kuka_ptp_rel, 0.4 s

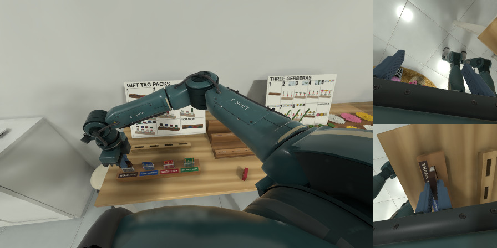R joints 90 3 -104 81 -88 77 10, 444 52 94, 0 0 -100, 92 -38 0, 11. L joints 90 85 -81 120 95 -98 36, 352 378 213, 0 0 -100, 0 -100 0, 110. Torso joints 378. Base. Head -28 42. Camera 103 -39 533, 65 -35 -67, -47 -88 0

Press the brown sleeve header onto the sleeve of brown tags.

R: PTP_REL {A1 -0.71, A2 -0.20, A3 -0.47, A4 -0.28, A5 -0.56, A6 -0.60, A7 0.07}
R: GRIP(0.0)
L: PTP_REL {A1 -0.01, A2 -0.03, A3 -0.01, A4 -0.05, A5 -0.01, A6 0.01, A7 -0.02}
